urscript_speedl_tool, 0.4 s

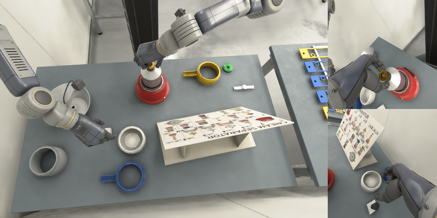R -188 619 135, 19 96 20, 72 1 -69, 34, tips 15 13 125, 15 81 126, 6 43 74, -10 40 66, -22 39 60. L -40 575 384, 0 100 0, 98 -1 -18, 38, tips 15 -20 125, 24 -73 126, 6 -72 125, -10 -41 59, -21 -39 54. Base. Camera 791, 2 94 33, 100 -2 0

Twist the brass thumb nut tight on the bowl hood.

speedl(in_tool([0.000, 0.000, 0.000, 0.00, 0.00, 0.00]), a=5) # right
rq_move(165) # right
set_thumb([0.000, 0.000, 0.000]) # right
set_index([0.000, 0.000, 0.000]) # right
set_middle([0.000, 0.000, 0.000]) # right
set_ring([0.000, 0.000, 0.000]) # right
set_little([0.000, 0.000, 0.000]) # right
speedl(in_tool([-0.001, -0.001, 0.000, 0.01, 0.01, -2.01]), a=5) # left
rq_move(155) # left
set_thumb([-0.001, -0.003, 0.000]) # left
set_index([0.000, 0.000, 0.000]) # left
set_middle([0.000, 0.000, 0.000]) # left
set_ring([0.000, 0.001, 0.009]) # left
set_little([-0.001, -0.001, 0.006]) # left
set_base([0.000, 0.000, 0.000])
